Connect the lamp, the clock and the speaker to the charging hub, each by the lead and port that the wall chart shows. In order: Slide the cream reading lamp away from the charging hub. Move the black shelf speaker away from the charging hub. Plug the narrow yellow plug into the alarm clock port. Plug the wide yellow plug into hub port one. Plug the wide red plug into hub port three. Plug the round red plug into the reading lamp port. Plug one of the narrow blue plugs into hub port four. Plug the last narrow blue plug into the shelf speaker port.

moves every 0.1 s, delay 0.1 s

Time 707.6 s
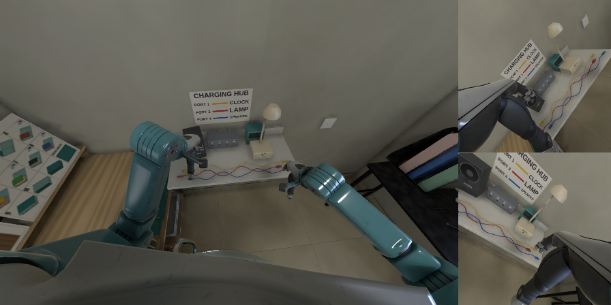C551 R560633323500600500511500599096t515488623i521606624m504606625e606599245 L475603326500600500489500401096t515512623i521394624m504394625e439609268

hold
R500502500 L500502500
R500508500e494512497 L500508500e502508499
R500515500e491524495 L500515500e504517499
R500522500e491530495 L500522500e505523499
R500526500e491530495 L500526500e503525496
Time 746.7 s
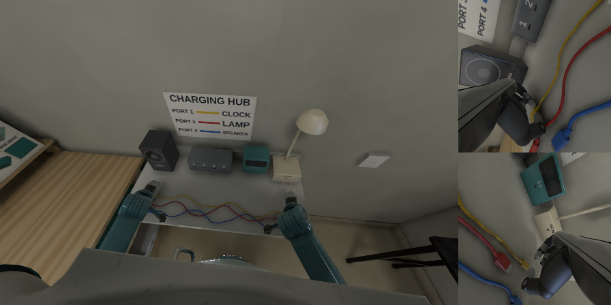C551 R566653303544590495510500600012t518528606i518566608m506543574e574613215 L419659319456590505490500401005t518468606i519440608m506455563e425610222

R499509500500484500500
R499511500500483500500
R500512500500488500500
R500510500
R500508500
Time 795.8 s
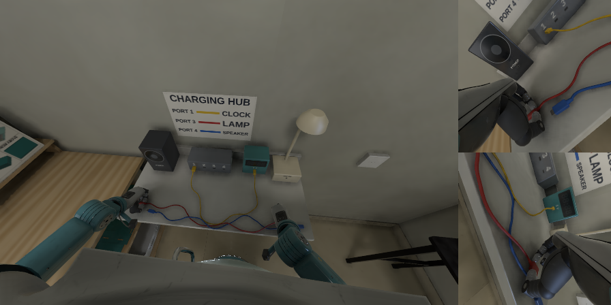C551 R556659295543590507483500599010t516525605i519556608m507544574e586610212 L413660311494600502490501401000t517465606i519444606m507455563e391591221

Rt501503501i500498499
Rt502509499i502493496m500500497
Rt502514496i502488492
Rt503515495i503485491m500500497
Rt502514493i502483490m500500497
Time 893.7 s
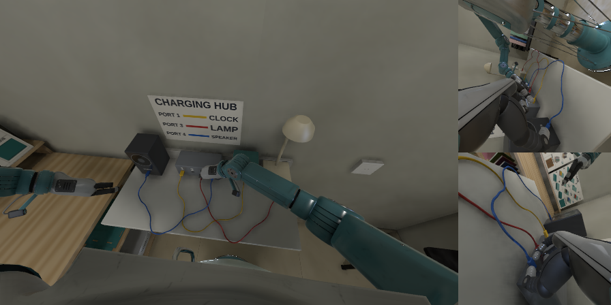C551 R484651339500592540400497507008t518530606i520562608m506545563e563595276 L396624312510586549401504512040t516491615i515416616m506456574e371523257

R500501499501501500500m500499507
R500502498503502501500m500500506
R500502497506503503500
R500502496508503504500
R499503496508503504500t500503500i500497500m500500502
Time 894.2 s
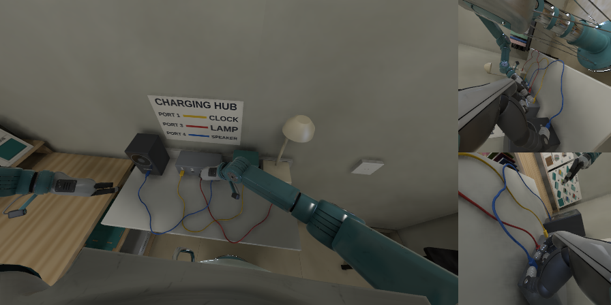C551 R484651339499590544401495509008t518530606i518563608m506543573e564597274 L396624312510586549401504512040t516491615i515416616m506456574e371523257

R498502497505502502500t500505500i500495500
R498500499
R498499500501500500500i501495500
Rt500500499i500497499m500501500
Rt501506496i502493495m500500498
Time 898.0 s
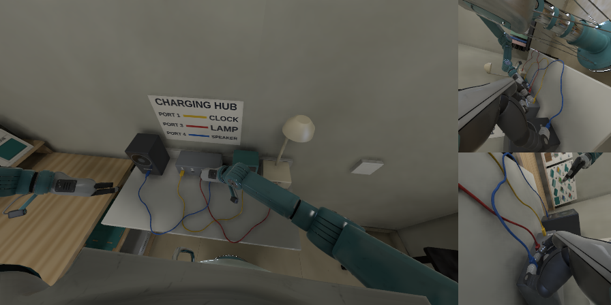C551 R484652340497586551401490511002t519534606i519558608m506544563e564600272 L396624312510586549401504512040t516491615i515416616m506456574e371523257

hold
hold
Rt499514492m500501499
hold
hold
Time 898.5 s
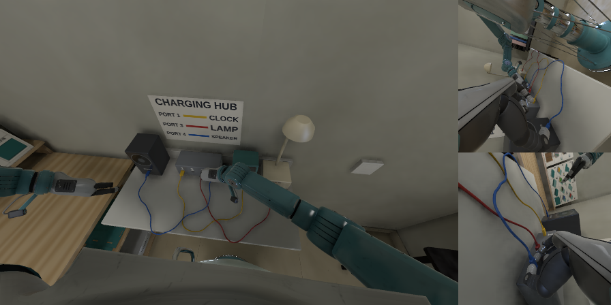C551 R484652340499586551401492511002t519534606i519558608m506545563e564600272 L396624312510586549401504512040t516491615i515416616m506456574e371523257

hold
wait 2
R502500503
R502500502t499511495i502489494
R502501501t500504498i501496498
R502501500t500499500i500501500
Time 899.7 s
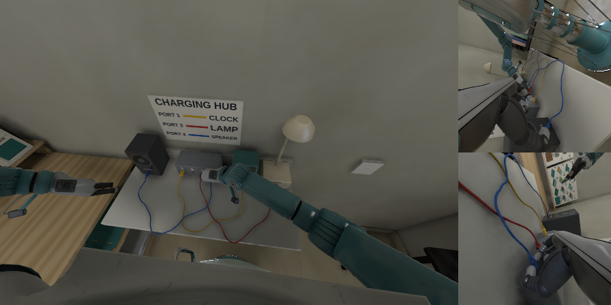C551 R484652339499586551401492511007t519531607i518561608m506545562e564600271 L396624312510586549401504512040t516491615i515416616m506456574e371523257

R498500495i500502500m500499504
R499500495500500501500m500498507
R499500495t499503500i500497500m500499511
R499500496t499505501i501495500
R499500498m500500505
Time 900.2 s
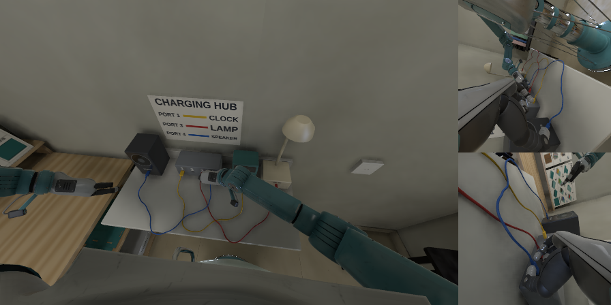C551 R483652337498586551401491511005t518532606i518561608m506543571e565601269 L396624312510586549401504512040t516491615i515416616m506456574e371523257

R499500500i500495500
Rt500501498i500497498
Rt500507495i501492495m500500497
Rt501512492i503488492
R500500502t502514492i503487492m500500497
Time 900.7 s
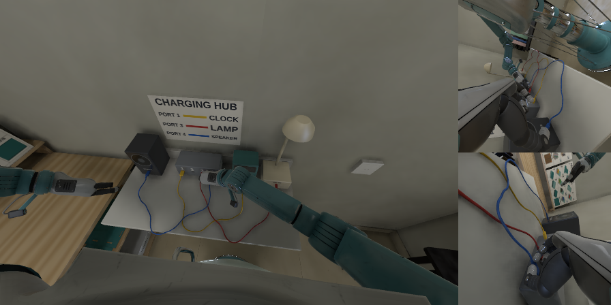C551 R483652337498586551401491511002t518534606i518558608m506543573e565601269 L396624312510586549401504512040t516491615i515416616m506456574e371523257

R501500503t502515492i502486492m500500497
R501500504t501514493i500487492m500500497
R503501506t501515492i503486492m500500497
R503501507m500500497
R503500508500500501500t501515492m500500497
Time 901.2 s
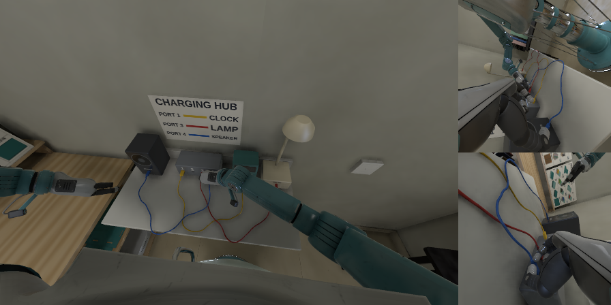C551 R483652337498586551401491511002t519534606i518558608m507544568e565601270 L396624313510586549401504512040t516491615i515416616m506456574e371523257

R502499508500500504500m500500497
R502499507501500505500
R503500506500501498500i503486491m500501498
R504501505499501491500
R502501505500500497500
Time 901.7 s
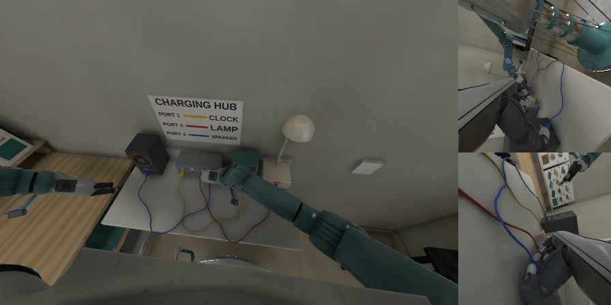C551 R483652338498586551401490512002t520534606i519558608m507544564e565601270 L396624312510586549401504512040t516491615i515416616m506456574e371523257

R501501505501500505500
R502500505
R503499505500500499500
hold
hold
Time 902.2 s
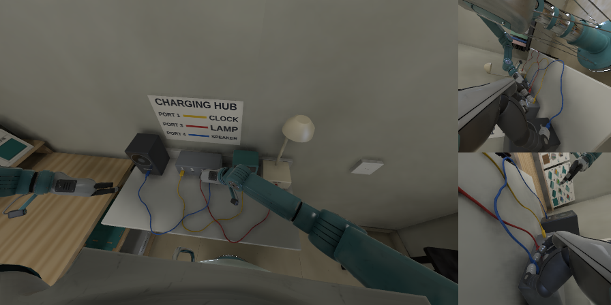C551 R483652339497586551401490511002t520534606i519558608m507545564e565600270 L396624312510586549401504512040t516491615i515416616m506456574e372523257

hold
hold
hold
hold
R502499505500501497500
R502499505500501495500
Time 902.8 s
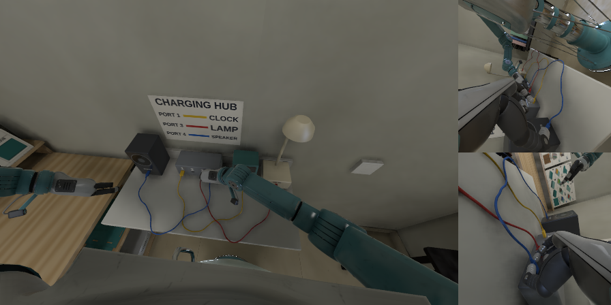C551 R483652339497586551401491511002t520534606i519558608m507545564e565600271 L396624312510586549401504512040t516491615i515416616m506456574e371523257

R502499505500500499500
R502499505501500503500
R502500505500500497500
R503501505499500491500
R502501505500500497500
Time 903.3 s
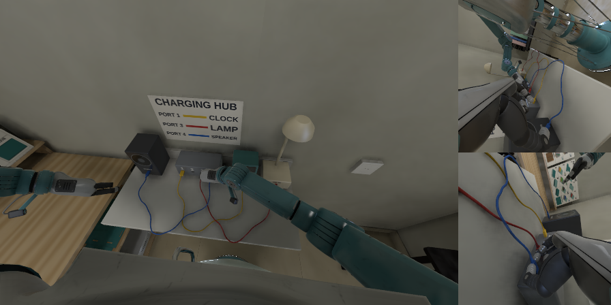C551 R483652339502586550401496511002t520534606i519558608m507545564e563600271 L396624312510586549401504512040t516491615i515416616m506456574e371523257

R501501505501500505500
R502500505
R502499506500501499500
R502499506500501497500
hold
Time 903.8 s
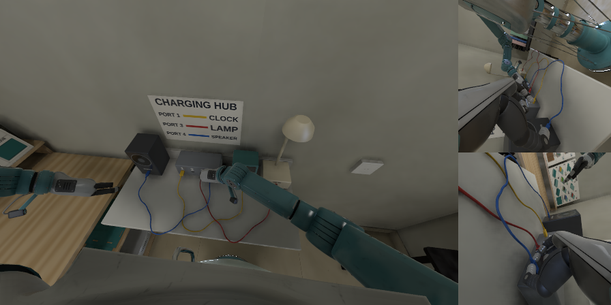C551 R484652339501587550401495512002t520534606i519558608m507545564e563600271 L396624312510586549401504512040t516491615i515416616m506456574e371523257

hold
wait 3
R502500504
R501500502t499512494i502489494m500500499
R501500500t499504498i500496498
R501499499t500499500i499500500m500500501
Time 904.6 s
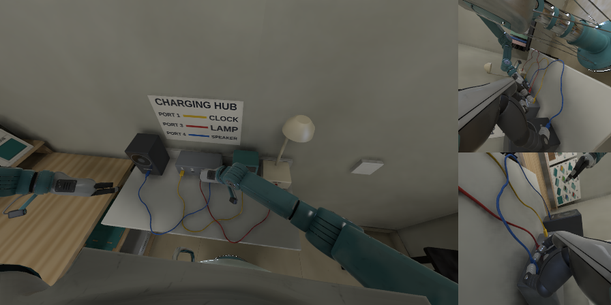C551 R484652339502586551401495512002t520534606i520558608m507545563e563600271 L396624312510586549401504512040t516491615i515416616m506456574e371523257

R501500499t500498500i499501500m500500501
R502499499t501497500i500502500
R501496498t500497500i500503499
R500491497i500502499
R499484494t500498500i500503499
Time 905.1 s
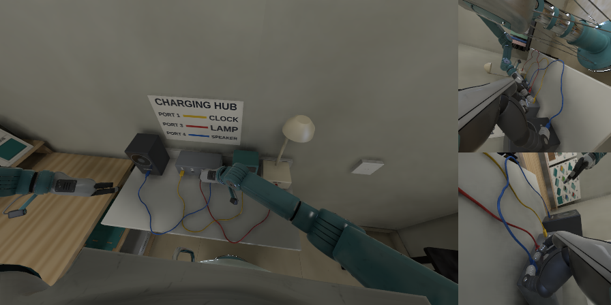C551 R484650338502586551401496512007t520531606i519561608m507545564e564600270 L396624312510586549401504512040t516491615i515416616m506456574e371523257

R500479488t499499500i499504500m500499504
R501475477t498494500i498508500m500500506
R503472467t498498500i499503500m500500506
R507469457t498493500i499507500m500500506
R510467451t499498500i500503500
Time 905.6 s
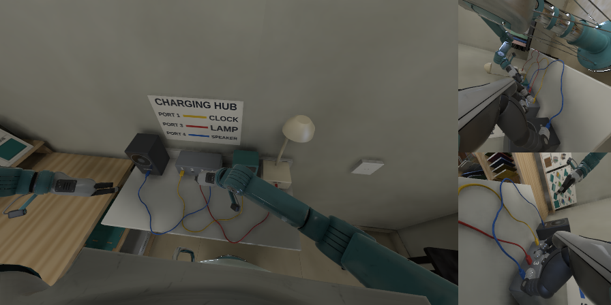C551 R485638326502586551401495512014t518526606i517567607m507544570e569602267 L396624312510586549401504512040t516491615i515416616m506456574e371523257

R512467448t499493500i499508500m500500503
R512470452t498489504i498511504
R508482470t497487509i498513509
R503494488t498490508
hold
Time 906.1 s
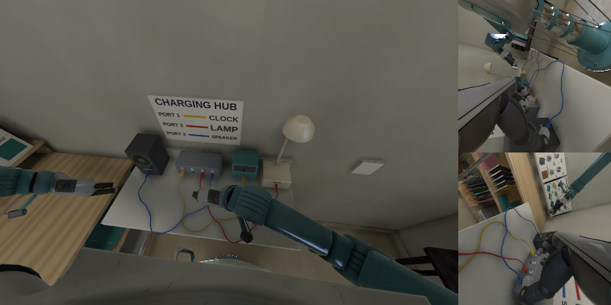C551 R490624305502586551401495512036t515512612i515582614m507544574e577606258 L396624312510586549401504512040t516491615i515416616m506456574e371523257

Rt499498502
R500500500
Rt501500500
hold
hold
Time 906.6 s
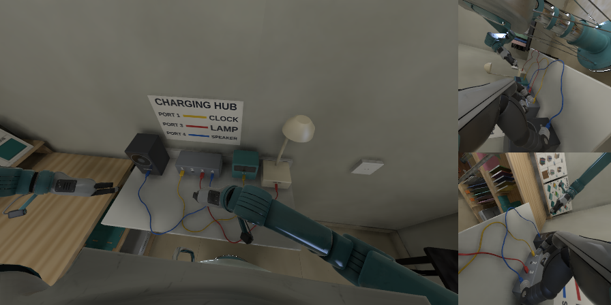C551 R490624305502586551401496512040t515509616i515585616m507544574e577606258 L396624312510586549401504512040t516491615i515416616m506456574e371523257

hold
hold
hold
hold
hold
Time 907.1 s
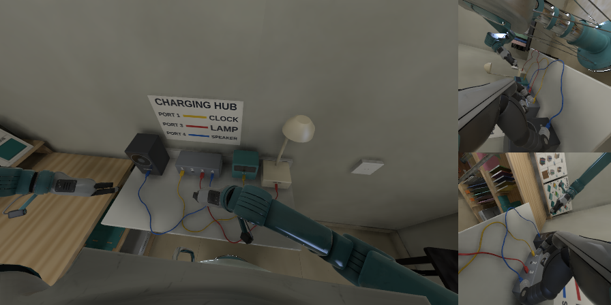C551 R490624305502586551401496512040t515509615i515585616m507544574e577606258 L396624312510586549401504512040t516491615i515416616m506456574e371523257

done
